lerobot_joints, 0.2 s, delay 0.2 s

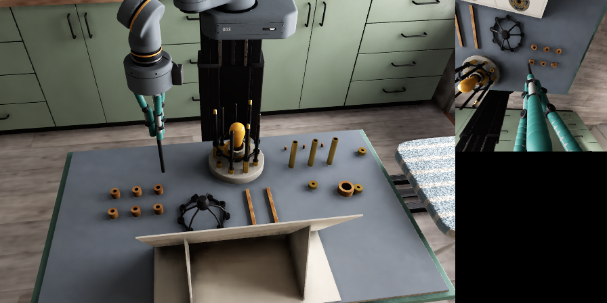R joints 53 -43 38 93 -16 57 -82, 552 -204 242, 1 -1 -100, 84 -54 2, 9. Torso joints 879. Base. Camera 1279 -61 863, -72 3 -69, 3 100 1
{"j1.pos": 53.5, "j2.pos": -42.8, "j3.pos": 37.5, "j4.pos": 93.2, "j5.pos": -15.5, "j6.pos": 56.6, "j7.pos": -82.5, "grip.pos": 7, "t1.pos": 879.4, "forward.pos": 0.0, "left.pos": 0.0, "turn_left.pos": 0.0}

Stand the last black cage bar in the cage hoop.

{"j1.pos": 55.3, "j2.pos": -56.6, "j3.pos": 28.3, "j4.pos": 106.0, "j5.pos": -14.1, "j6.pos": 53.2, "j7.pos": -69.8, "grip.pos": 5, "t1.pos": 880.5, "forward.pos": 0.0, "left.pos": 0.0, "turn_left.pos": 0.0}
